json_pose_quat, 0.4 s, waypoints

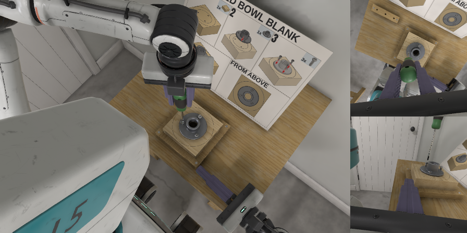R 307 -52 851, 9 98 -17, 100 -9 0, 0. L 380 79 1041, 0 0 -100, 56 -83 0, 31. Base. Camera 196 -101 1641, 23 25 -94, 65 -76 -5
{"right": {"position": [0.307, -0.052, 0.851], "rotation": [0.433, -0.566, -0.517, -0.474], "gripper": 0.000}, "left": {"position": [0.380, 0.079, 1.041], "rotation": [0.001, 0.956, 0.292, 0.000], "gripper": 0.031}, "base": [0.000, 0.000, 0.000]}

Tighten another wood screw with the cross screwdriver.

{"right": {"position": [0.307, -0.053, 0.851]}, "left": {"position": [0.380, 0.079, 1.036], "rotation": [0.000, 0.924, 0.383, 0.000], "gripper": 0.000}}
